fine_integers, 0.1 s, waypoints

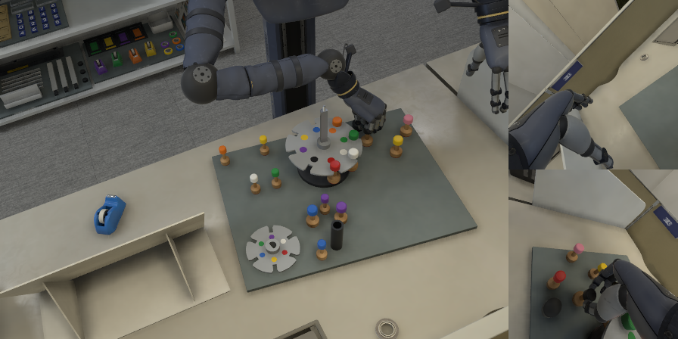R 402 80 73, 0 0 -100, 61 79 0, 10, tips 15 28 124, 16 62 125, 6 44 72, -10 40 64, -21 39 57. L 570 250 302, 0 0 -100, -100 0 0, 96, tips 15 12 123, 21 -106 124, 4 -106 125, -13 -107 122, -28 -104 102. Camera 1249 -313 1045, -63 6 -77, 21 97 -10
40152,8018,7333,10170,29719,15,1015,1508,2788,12408,1563,6248,12541,618,4359,7175,-991,4027,6371,-2142,3942,5735,57039,25010,30241,22216,-22201,-12,9600,1504,1197,12309,2110,-10565,12424,397,-10619,12530,-1254,-10691,12154,-2815,-10437,10222

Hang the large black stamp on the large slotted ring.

40266,8028,8019,10052,29755,19,0,1591,4256,12013,1744,4892,12149,618,4359,6875,-991,4027,6071,-2042,4042,5535,57035,25004,30245,22218,-22201,-11,9600,1503,1197,12309,2111,-10565,12424,396,-10619,12530,-1255,-10691,12154,-2815,-10436,10222
